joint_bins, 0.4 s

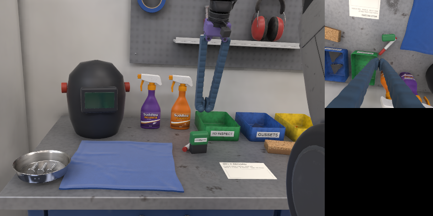R joints 45 30 96 0 39 0, 600 -573 145, 19 -19 -96, 71 70 0, 0. Torso joints 164. Camera 30 349 435, 61 -74 -28, -76 -65 5

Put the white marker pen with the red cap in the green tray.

121 129 132 109 125 188 50 128
